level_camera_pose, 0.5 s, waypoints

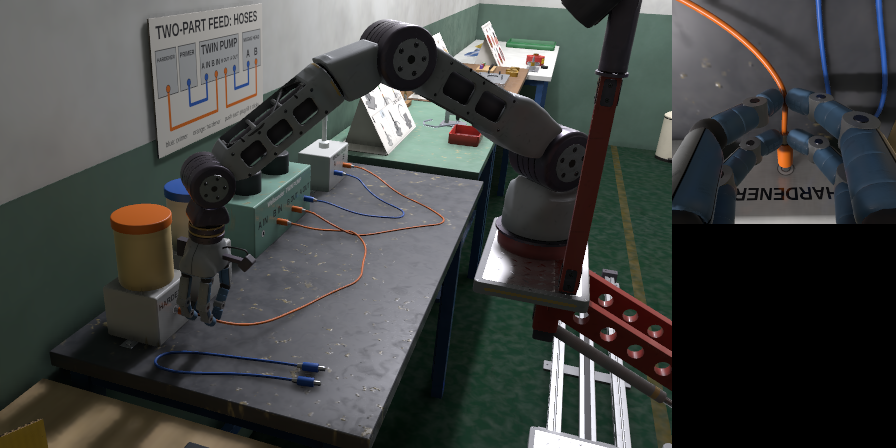R -211 597 975, -7 100 2, -33 0 -94, 1, tips 18 -8 148, 18 9 148, -18 10 146, -18 -9 146. Base. Camera 654, 1 39 92, 100 -4 0
R447649494493600502467500406001t500500500i500500500m500500500r500500500 B500500500

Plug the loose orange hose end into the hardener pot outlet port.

R446649494493600502468500405000t500512494i500482492m500487494r500513494
